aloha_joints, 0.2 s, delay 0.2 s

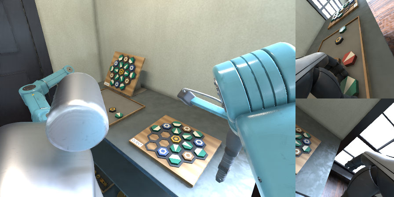R joints 157 59 -65 106 100 -116 50, 482 -297 296, 0 0 -100, 100 0 0, 96, tips 15 -12 123, 21 106 124, 4 106 125. L joints 101 106 -69 67 128 -92 -81, 386 645 24, 0 0 -100, -70 72 0, 49, tips 15 -15 124, 21 -79 125, 4 -79 125. Torso joints 25. Base. Camera 199 -374 550, 51 73 -46, 83 -56 3
[1.760, 1.855, -1.203, 1.175, 2.242, -1.608, -1.406, 0.52, 0.015, -0.015, 0.124, 0.021, -0.079, 0.125, 0.004, -0.079, 0.125, 2.732, 1.025, -1.138, 1.853, 1.743, -2.020, 0.873, 1.00, 0.015, -0.012, 0.123, 0.021, 0.106, 0.124, 0.004, 0.106, 0.125, 0.025, 0.000, 0.000, 0.000]

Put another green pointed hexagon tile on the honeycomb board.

[1.761, 1.855, -1.202, 1.176, 2.242, -1.608, -1.406, 0.39, 0.015, -0.019, 0.124, 0.021, -0.071, 0.125, 0.004, -0.071, 0.125, 2.732, 1.025, -1.138, 1.853, 1.743, -2.020, 0.873, 1.00, 0.015, -0.012, 0.123, 0.021, 0.106, 0.124, 0.004, 0.106, 0.125, 0.025, 0.000, 0.000, 0.000]
